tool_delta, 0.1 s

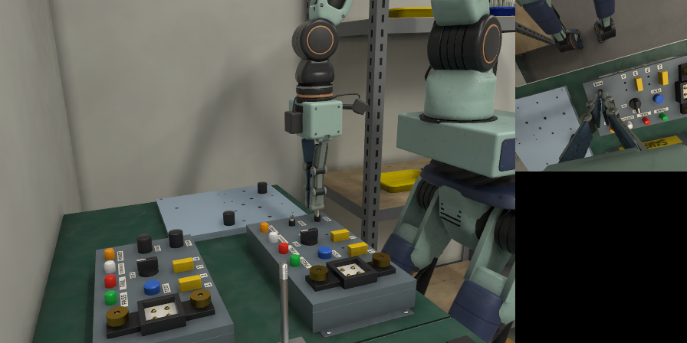R 96 272 749, 0 100 0, 33 0 -94, 5. Base. Camera 348, -1 28 96, 100 3 0

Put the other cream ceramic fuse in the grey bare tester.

R499500508500500500495 B500500500
